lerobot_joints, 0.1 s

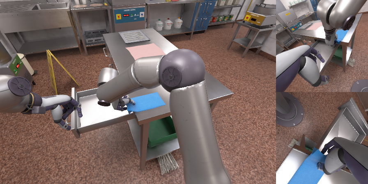R joints -29 37 109 -51 50 -19, 503 -151 909, 13 -77 -62, 25 63 -73, 0, tips 17 37 136, 24 69 137, 5 33 90, -11 29 79. L joints -21 10 113 2 34 -14, 420 109 1007, -19 -16 -97, -82 57 7, 24, tips 16 -20 137, 25 -83 138, 5 -36 98, -11 -31 88. Camera 48 -28 1449, 68 -24 -69, -34 -94 0
{"right_j1.pos": -28.9, "right_j2.pos": 36.7, "right_j3.pos": 108.7, "right_j4.pos": -51.0, "right_j5.pos": 50.4, "right_j6.pos": -19.2, "right_grip.pos": 0, "right_thumb_x.pos": 16.8, "right_thumb_y.pos": 36.7, "right_thumb_z.pos": 135.6, "right_index_x.pos": 24.1, "right_index_y.pos": 69.2, "right_index_z.pos": 136.8, "right_middle_x.pos": 5.5, "right_middle_y.pos": 33.3, "right_middle_z.pos": 89.5, "right_ring_x.pos": -10.9, "right_ring_y.pos": 28.6, "right_ring_z.pos": 79.3, "left_j1.pos": -21.5, "left_j2.pos": 10.3, "left_j3.pos": 113.3, "left_j4.pos": 2.4, "left_j5.pos": 34.2, "left_j6.pos": -13.9, "left_grip.pos": 22, "left_thumb_x.pos": 15.9, "left_thumb_y.pos": -19.7, "left_thumb_z.pos": 136.8, "left_index_x.pos": 25.4, "left_index_y.pos": -83.0, "left_index_z.pos": 137.8, "left_middle_x.pos": 5.5, "left_middle_y.pos": -36.5, "left_middle_z.pos": 98.5, "left_ring_x.pos": -10.9, "left_ring_y.pos": -30.8, "left_ring_z.pos": 88.3}

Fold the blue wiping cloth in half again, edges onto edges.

{"right_j1.pos": -29.5, "right_j2.pos": 36.9, "right_j3.pos": 107.9, "right_j4.pos": -50.3, "right_j5.pos": 51.1, "right_j6.pos": -19.7, "right_grip.pos": 0, "right_thumb_x.pos": 17.3, "right_thumb_y.pos": 41.7, "right_thumb_z.pos": 134.6, "right_index_x.pos": 23.6, "right_index_y.pos": 64.1, "right_index_z.pos": 135.7, "right_middle_x.pos": 5.5, "right_middle_y.pos": 33.3, "right_middle_z.pos": 86.9, "right_ring_x.pos": -10.9, "right_ring_y.pos": 28.6, "right_ring_z.pos": 77.2, "left_j1.pos": -21.5, "left_j2.pos": 10.3, "left_j3.pos": 113.3, "left_j4.pos": 2.4, "left_j5.pos": 34.2, "left_j6.pos": -13.9, "left_grip.pos": 22, "left_thumb_x.pos": 16.1, "left_thumb_y.pos": -19.6, "left_thumb_z.pos": 136.8, "left_index_x.pos": 25.0, "left_index_y.pos": -82.5, "left_index_z.pos": 137.8, "left_middle_x.pos": 5.5, "left_middle_y.pos": -36.5, "left_middle_z.pos": 98.6, "left_ring_x.pos": -10.9, "left_ring_y.pos": -31.1, "left_ring_z.pos": 88.2}
